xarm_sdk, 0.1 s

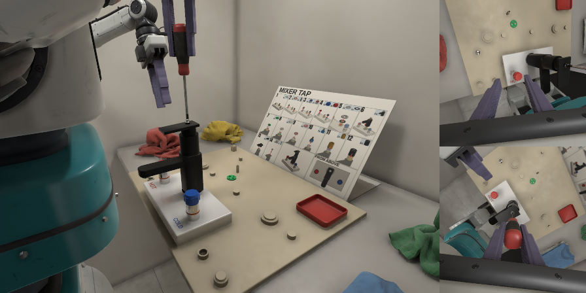R 331 98 395, 0 0 -100, 76 -65 0, 29. L 332 267 261, 0 -34 -94, 0 -94 34, 50. Base. Camera 117 -397 382, 49 79 -36, 85 -53 -2
right.set_servo_cartesian([330.8, 98.0, 394.8, 179.8, 0.1, 49.3])
right.set_gripper_position(190)
left.set_servo_cartesian([332.1, 266.6, 260.9, 160.1, -0.2, -0.1])
left.set_gripper_position(332)
base.move(0.0, 0.0, 0.0)

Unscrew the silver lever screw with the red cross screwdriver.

right.set_servo_cartesian([332.0, 97.7, 394.3, 179.8, 0.4, 56.0])
right.set_gripper_position(2)
left.set_servo_cartesian([332.5, 266.8, 260.7, 160.1, -0.2, -0.1])
base.move(-0.2, 0.0, 0.0)
